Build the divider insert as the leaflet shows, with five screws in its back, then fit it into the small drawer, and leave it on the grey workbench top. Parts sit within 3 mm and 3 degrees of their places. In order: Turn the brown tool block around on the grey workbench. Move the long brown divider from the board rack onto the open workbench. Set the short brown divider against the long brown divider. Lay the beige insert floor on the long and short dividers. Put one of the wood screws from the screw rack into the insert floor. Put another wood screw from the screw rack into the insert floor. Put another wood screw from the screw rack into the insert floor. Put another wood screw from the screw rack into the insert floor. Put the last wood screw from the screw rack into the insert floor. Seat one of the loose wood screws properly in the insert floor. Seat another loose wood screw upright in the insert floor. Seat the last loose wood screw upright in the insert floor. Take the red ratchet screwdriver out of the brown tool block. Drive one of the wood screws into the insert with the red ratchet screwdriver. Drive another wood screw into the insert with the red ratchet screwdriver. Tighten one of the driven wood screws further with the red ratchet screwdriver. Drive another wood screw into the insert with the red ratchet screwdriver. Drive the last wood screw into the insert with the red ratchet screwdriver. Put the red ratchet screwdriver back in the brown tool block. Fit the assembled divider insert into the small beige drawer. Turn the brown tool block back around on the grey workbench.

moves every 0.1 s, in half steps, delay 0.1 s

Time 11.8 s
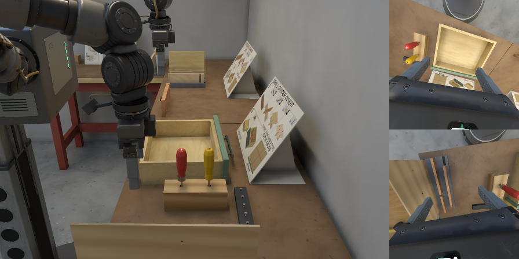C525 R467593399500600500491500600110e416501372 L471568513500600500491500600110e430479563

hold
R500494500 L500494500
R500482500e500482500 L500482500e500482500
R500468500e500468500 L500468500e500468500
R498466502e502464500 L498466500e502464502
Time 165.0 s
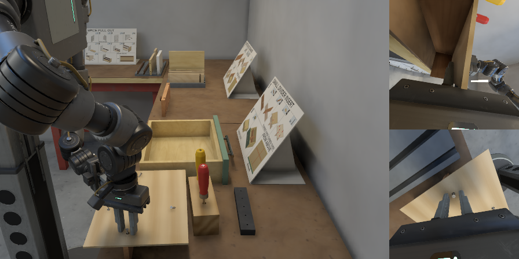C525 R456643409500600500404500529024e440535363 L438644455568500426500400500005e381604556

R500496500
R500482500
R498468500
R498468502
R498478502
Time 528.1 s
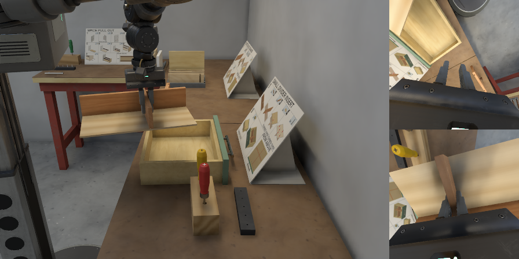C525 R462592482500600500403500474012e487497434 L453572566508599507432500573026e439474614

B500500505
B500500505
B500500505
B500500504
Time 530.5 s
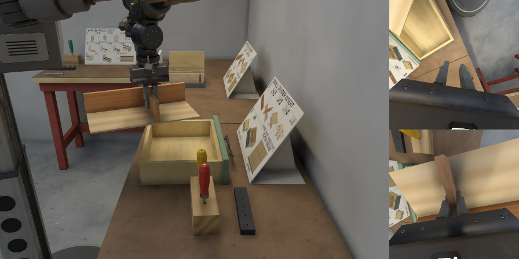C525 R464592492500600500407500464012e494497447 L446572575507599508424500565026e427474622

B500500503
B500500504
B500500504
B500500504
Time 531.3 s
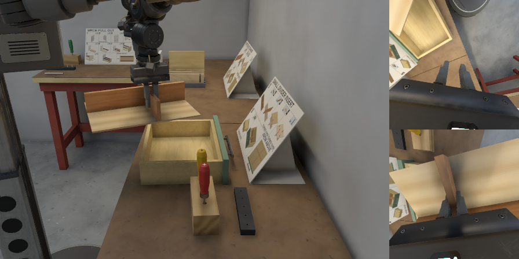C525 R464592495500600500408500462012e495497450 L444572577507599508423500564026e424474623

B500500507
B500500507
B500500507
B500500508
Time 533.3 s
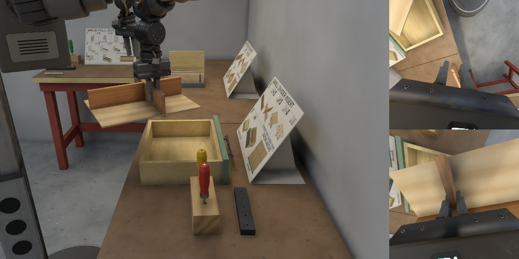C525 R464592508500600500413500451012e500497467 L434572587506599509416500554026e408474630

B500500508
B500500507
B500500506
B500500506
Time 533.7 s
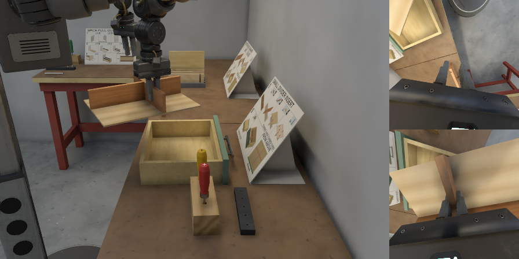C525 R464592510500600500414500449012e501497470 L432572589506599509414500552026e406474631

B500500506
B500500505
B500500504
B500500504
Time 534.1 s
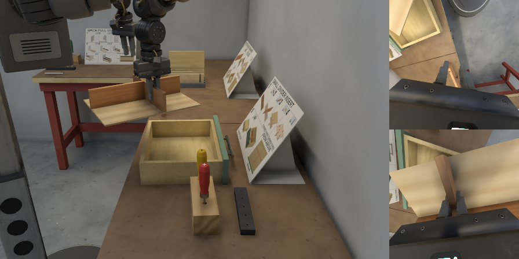C525 R463592511500600500415500447012e502497472 L430572590506599509414500550026e403474632

B500500504
B500500503
B500500502
B500500502
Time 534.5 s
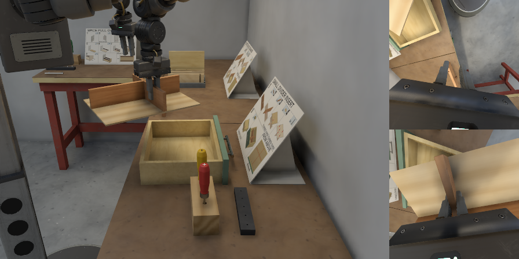C525 R463592512500600500415500447012e502497474 L429572590505599509413500549026e402474632

hold
hold
B500500504
B500500508
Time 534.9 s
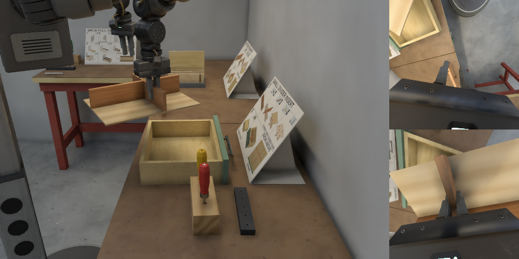C525 R463592513500600500416500446012e502497475 L429572591505599509413500549026e401474632

B500500509
hold
hold
R500496498
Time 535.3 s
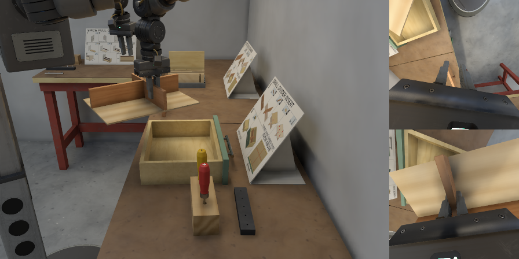C525 R463592515500600500417500445012e503497477 L427572592505599509412500547026e399474633

hold
hold
hold
hold
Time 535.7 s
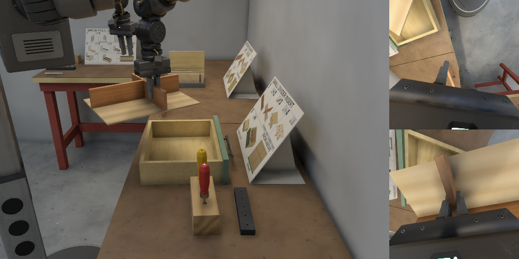C525 R463592514500600500417500445012e503497477 L428572592505599509412500547026e399474633

R522508525502472502500
R547520550505444503500
R567530563505432503500
R571532563505432503500
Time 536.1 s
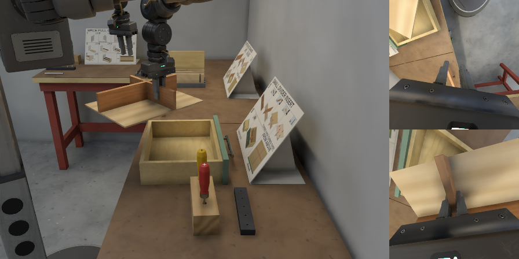C525 R469595521499600501433500426012e503500477 L427572592505599509412500548026e399474633

R572540555503430504500e496524517
R569544545502430502500e495520525 Le500502500
R565554535502434498500e492522529
R562560528501440496500e494528527
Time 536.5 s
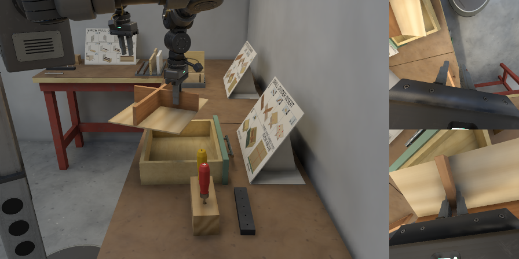C525 R483604531498600500476500403012e503504480 L428572592505599509412500548026e399474633

R553564519502454498500e493538525 Le500502500
R538562515502468498500e493542521 Le500500500
R521558509500484500500
R507550505500494500500
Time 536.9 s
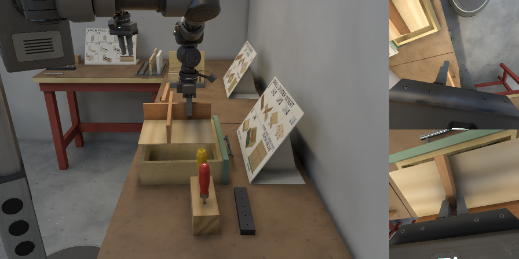C525 R493617535501600501506501400012e501511485 L428572592505599509412500548026e399474633

R500540502
R498530500
R498516498
hold
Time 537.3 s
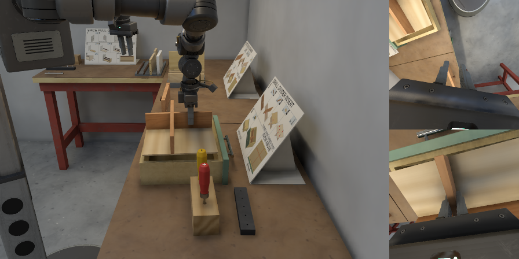C525 R494625536501600501507501400012e500518487 L427572592505599509412500548026e399474633

hold
R498496498498500502500
hold
R501498504495500505500
R502504512491502509500
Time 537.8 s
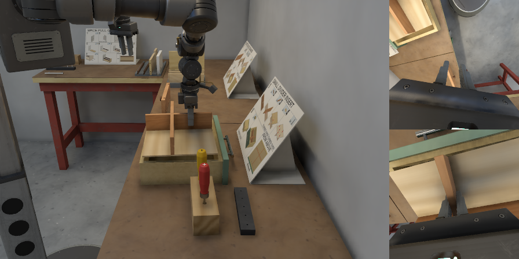C525 R494626536501600501507501400012e500519487 L428572592505599509412500548026e399474633

R502508516491504511500
R502508514493504509500
R501504508
R500500502496500503500
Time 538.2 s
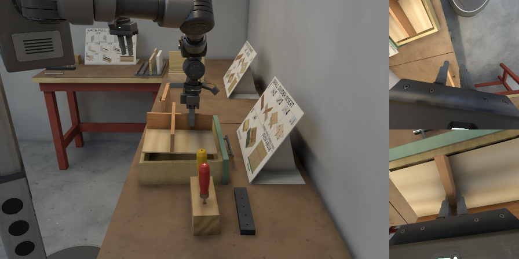C525 R495628538495600496505496400012e498521492 L428572592505599509412500548026e399474633

R500502498
R498506498
R498510498
R498512500499500504500
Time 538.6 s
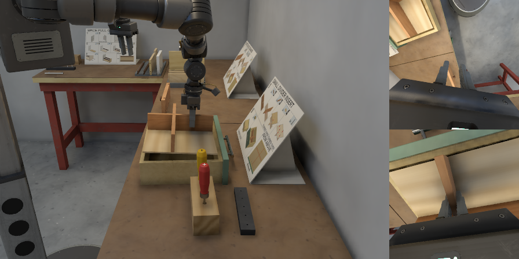C525 R495629538495600495505495400012e497522493 L427572592505599509412500548026e399474633

R500508502
R501502506
R503496508
R503494508
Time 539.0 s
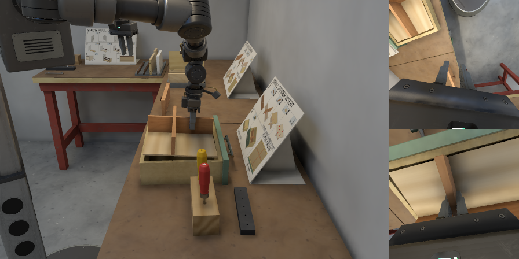C525 R495632539494600495505495400012e496524494 L428572592505599509412500548026e399474633

R503496508
R503496508
R501498506500500500500
R499500504502500498500
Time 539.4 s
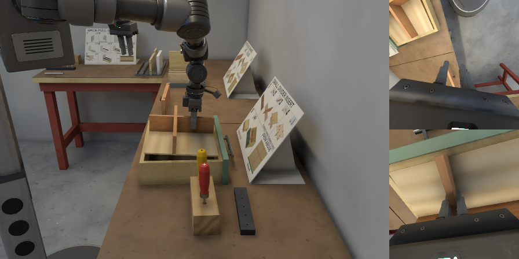C525 R496632540494600495505495400012e496525496 L428572592505599509412500548026e399474633

R498504502504500497500
R498506502506500497500
R498506502506500497500
R500506502503500495500
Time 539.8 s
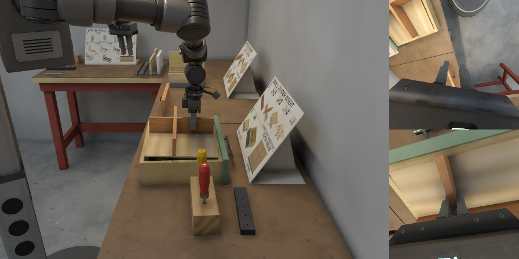C525 R496633540497600497505497400012e496525494 L427572592505599509412500548026e399474633

R500506502502500498500
R498506502
R498508500
R496508501
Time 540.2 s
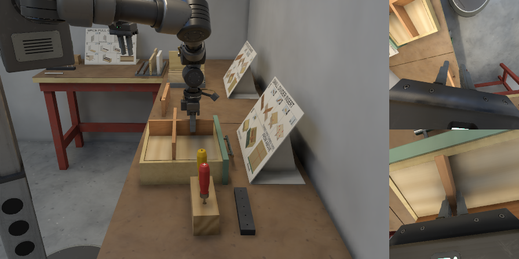C525 R496635540500600499505499400012e496527494 L427572592505599509412500548026e399474633

R496506501
hold
hold
hold
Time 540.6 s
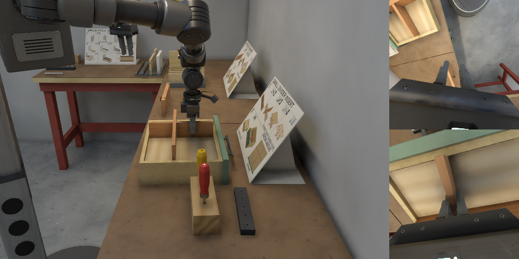C525 R495637540500600499505499400012e496528494 L428572592505599509412500548026e399474633

R498508500
R498520498
R498528498
R498530498
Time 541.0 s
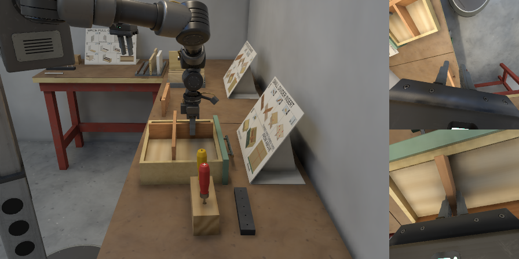C525 R495639540500600499505499400012e496530494 L428572592505599509412500548026e399474633

R498534498e490538497
R496536499e488542500
R496534499e488534502
R498530500e487522508
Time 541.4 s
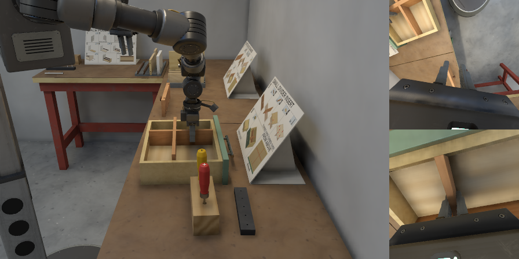C525 R495646540500600499505499400012e493537494 L428572592505599509412500548026e399474633

R498524500e489518508
R498516500e491514507
R498506500e496506503
Re497500506
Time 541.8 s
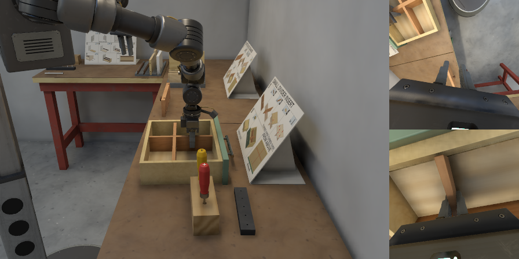C525 R495652540500600500505500400012e491541495 L428572592505599509412500548026e399474633

hold
hold
hold
R498502500
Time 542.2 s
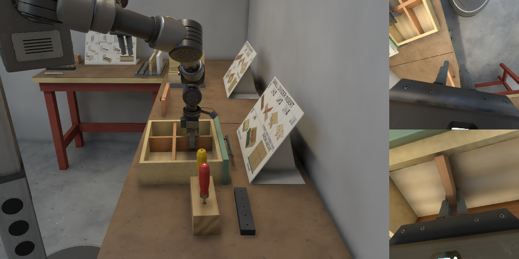C525 R495652540500600500505500400012e491541495 L427572592505599509412500548026e399474633

R498506500
R498510500
R498512500
R498514500
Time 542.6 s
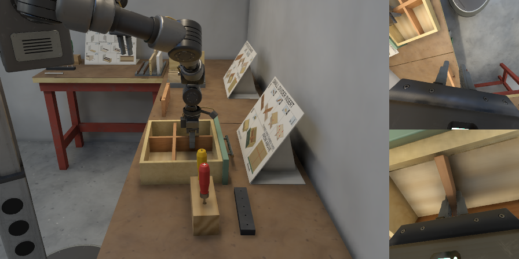C525 R495652540500600500505500400012e491541495 L427572592506599509412500548026e399474633

hold
hold
R500506500
R500504500500500500524
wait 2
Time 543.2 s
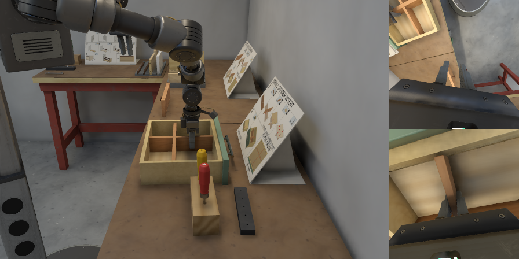C525 R495653540500600500505500400020e491541495 L427572592505599509412500548026e399474633

R498500498
R498492498
R498468498
R500440498
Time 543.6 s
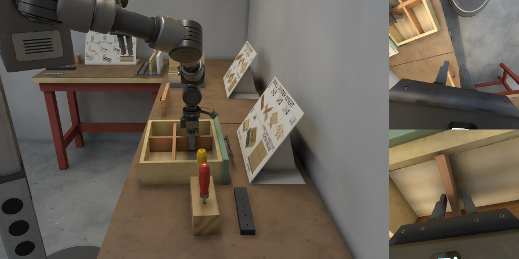C525 R495652540500600500505500400036e491542495 L427572592505599509412500547026e399474633

R499420496
R498412488e529432480
R497410480
R496410472
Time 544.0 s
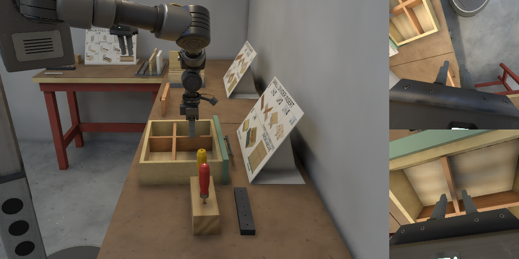C525 R495636539500600500505500400036e496531491 L428572592505599509412500548026e399474633

R493420463
R492434459
R491456465
R494470475
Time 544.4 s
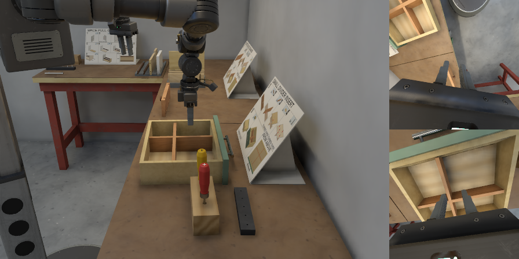C525 R493621532500600500505500400036e501519483 L427572592505599509412500548026e399474633

hold
R497496496
R498500500
hold
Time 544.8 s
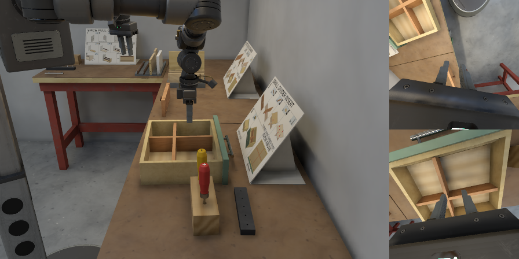C525 R493619529500600500505500400036e503517479 L427572592505599509412500548026e399474633

hold
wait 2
R502500498
hold
hold
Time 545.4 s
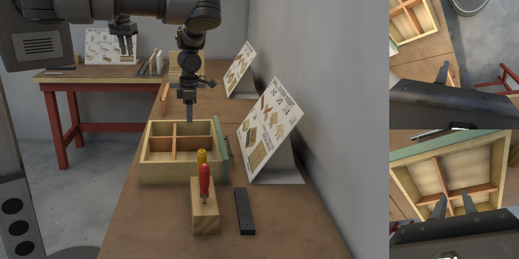C525 R493619529500600500505500400036e503517479 L427572592505599509412500548026e399474633

R500500500
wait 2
R490490457508522513540
R480478416516544526540
R476470386521558533540
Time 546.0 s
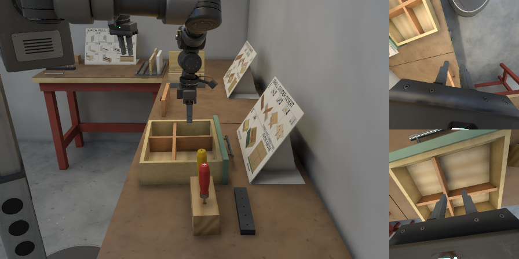C525 R492618527497600501501501400036e504517475 L427572592505599509412500548026e399474633

R476468382521560533540e497496307
R478466384521560535540e474500300
R480462388521558535528e454500302
R491460392517554532500
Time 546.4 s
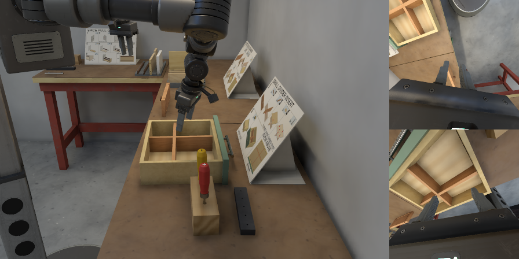C525 R488612505479596520460510409086e504517437 L428572591505599509412500548026e399474633

R499462391512550529500
R515460393505542523500
R528460393499534518500
R534458394494530517500
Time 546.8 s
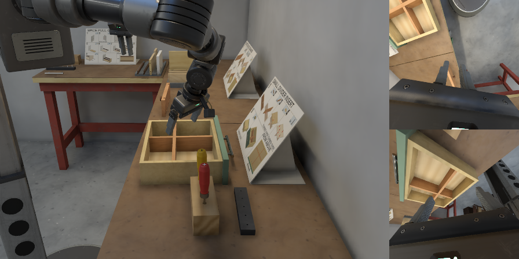C525 R488605483471588537430507429100e491515405 L427572592505599509412500547026e399474633

R534458396494528515500
R538458396494528515500
R538458396492526515500
R543458391492528515500
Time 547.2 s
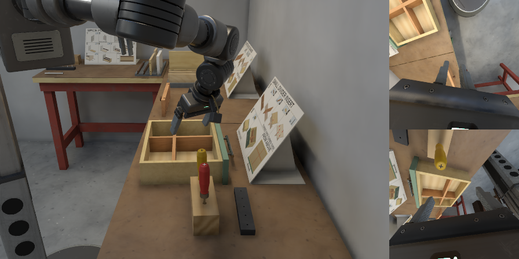C525 R496595460470586540415495447100e477512387 L427572592505599509412500548026e399474633

R547460390492528513500
R541484399493526509500
R531516415492524503500
R517560431492524497500
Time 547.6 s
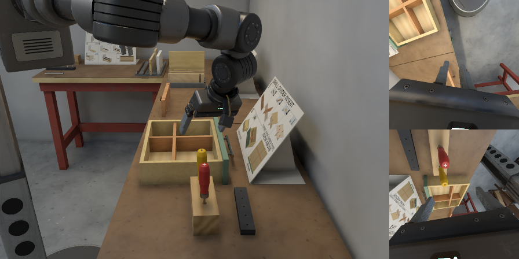C525 R503589441470586542408487462100e472511383 L427572592505599509412500548026e399474633

R508592444492524489500
R503608451494524485500
R502612453494524485500
R498612460494522485500
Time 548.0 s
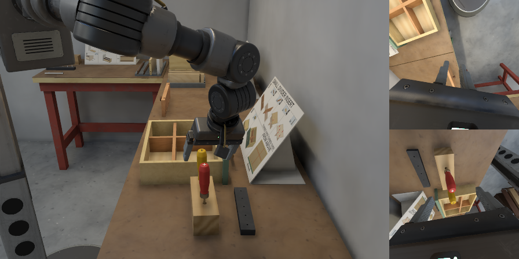C525 R506604429481589543403490478100e467513379 L427572592505599509412500548026e399474633

R498608470494520485500
R496598488494516489500
R499586506497510492500
R499570520
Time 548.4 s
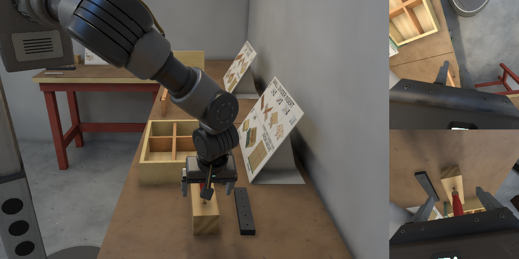C525 R505626423495591541400498492100e467516379 L427572592505599509412500548026e399474633

R501554524
R501534520
R500518512
R499508504
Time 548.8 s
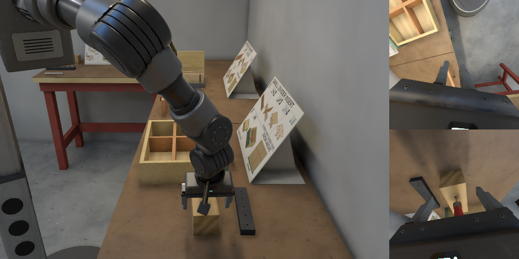C525 R505637427497591541400500493100e473521385 L428572592505599509412500548026e399474633

hold
hold
hold
R501530508500502498500
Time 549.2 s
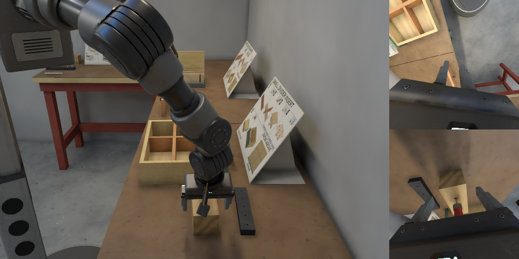C525 R505638427497591541400500493100e474521385 L427572592505599509412500548026e399474633

R502558514
R498570516
R500562514
R499548510
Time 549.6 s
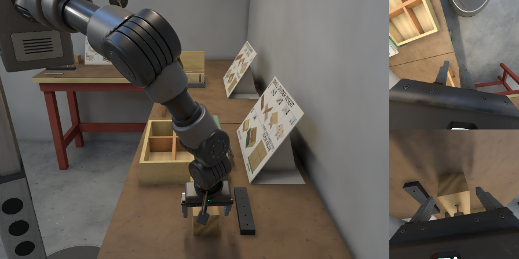C525 R505647429498591541400500494100e477527390 L427572592505599509412500548026e399474633

R499536506
R499524504
R500516502
hold
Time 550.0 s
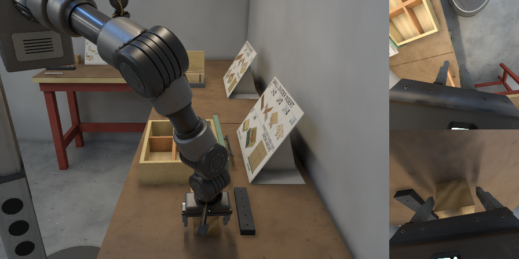C525 R505655431498591541400500494100e480533394 L427572592505599509412500548026e399474633

hold
hold
R500500500500500500460
R498500500500500500460
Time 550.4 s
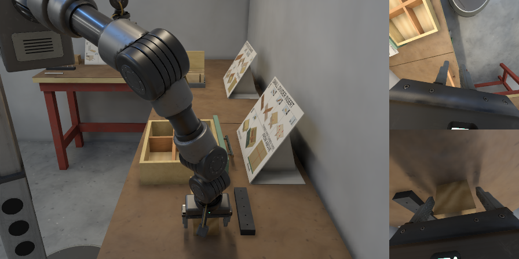C525 R506656431498591541400501494100e480534395 L428572592505599509412500548026e399474633

R498500500500500500460
R500500500500500500460
R500500500500500500460
R500500500500500500490
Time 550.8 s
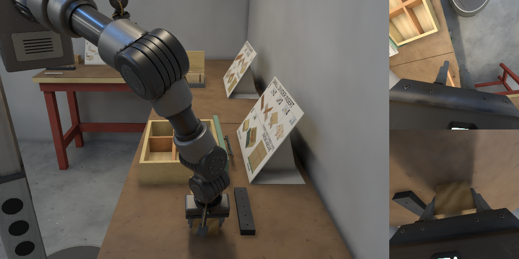C525 R505656431498591541400500494070e480534395 L427572592505599509412500548026e399474633

R500500500500500500490
R500500500500500500490
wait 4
R489500506500516500500
R479500509500530500500
R469500512500540500500e485492480
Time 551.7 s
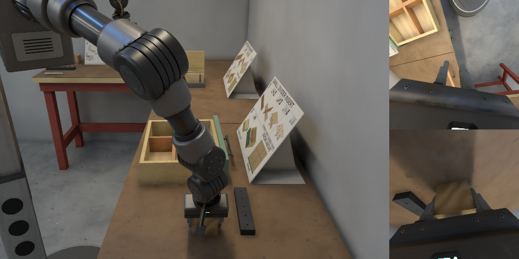C525 R504656431500591540400500500070e479534394 L428572592505599509412500548026e399474633

R469500512500540500500
R470500516500540500500
R472500516500538500500
R472502516500538498500
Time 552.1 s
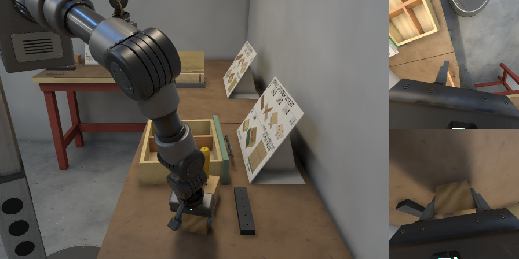C525 R498656434511592539404500528070e476533391 L427572592505599509412500548026e399474633

R474502518500540498500
R472502520500540498500
R475502522500538500500
R475500524502538500500
